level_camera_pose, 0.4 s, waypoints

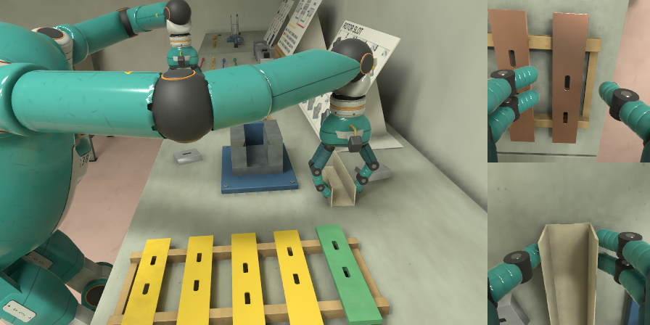R 168 366 647, 0 100 0, -100 0 -3, 43, tips 0 -30 145, 12 30 146, -12 30 146. L -184 309 1127, 0 100 0, -100 0 -4, 53, tips 0 35 146, 12 -34 147, -12 -34 147. Base. Camera 401, -2 43 90, 100 5 0
R542591412500600500400500497043t500500500i500500500m500500500 L454577532500600500400500496053t500500500i500500500m500500500 B500500500

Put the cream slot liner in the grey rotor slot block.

R542590412499600501400499498025t500513497i500489498m500489498 Li500501500m500501500
